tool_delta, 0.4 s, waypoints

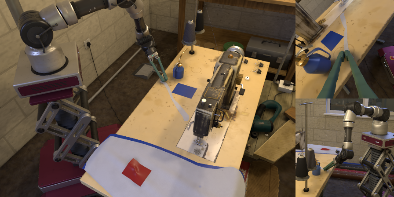R 50 836 1017, 42 65 -64, -90 23 -36, 0. Camera 856, -4 70 72, 100 5 0

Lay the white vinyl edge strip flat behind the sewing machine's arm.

R520494474500499500513
